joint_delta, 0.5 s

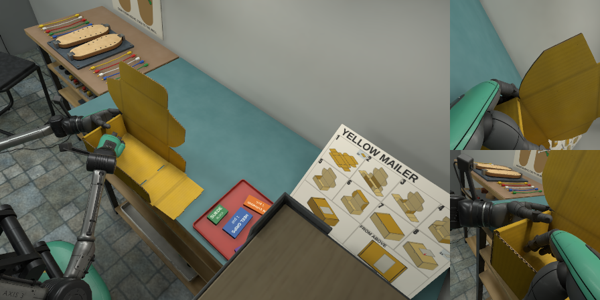R joints 27 25 -40 108 48 -55 14, 447 44 27, -10 44 -89, 80 57 19, 93, tips 16 -8 123, 20 94 127, 4 106 125, -12 106 122, -28 104 102. L joints 6 14 -9 90 119 -29 1, 547 88 81, 26 -93 24, -96 -23 13, 86, tips 25 3 125, 21 -97 126, 4 -98 125, -12 -99 122, -27 -106 101. Torso joints 272. Base. Camera 254 -634 826, 50 40 -76, 71 -70 10

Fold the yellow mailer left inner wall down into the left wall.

R506495495492510498491503t500500500i507507498m500500500r500499500l500500500 L499481510484507485471499t490498500i500500500m500500500r500501500l499501501 B500500500
